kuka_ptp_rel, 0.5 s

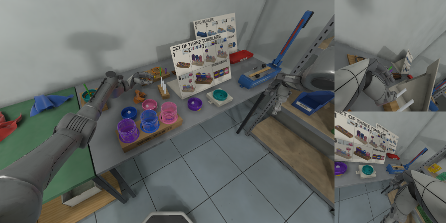R joints 107 98 -111 122 -114 58 -106, 522 -397 224, 0 0 -100, 94 -34 0, 96, tips 9 -5 134, 26 107 136, 7 107 135, -11 43 71. L joints 51 19 -12 41 107 -43 1, 856 95 82, 5 -98 -17, -100 -5 0, 24, tips 15 -30 134, 26 -71 135, 7 -71 135, -11 -43 71. Torso joints 731. Base. Camera 134 -2 607, 66 0 -75, 0 -100 0

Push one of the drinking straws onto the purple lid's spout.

R: PTP_REL {A1 0.02, A2 -0.02, A3 0.01, A4 0.03, A5 -0.01, A6 0.05, A7 0.04}
L: PTP_REL {A1 0.98, A2 -3.74, A3 -0.20, A4 -1.48, A5 -1.54, A6 2.72, A7 -0.73}
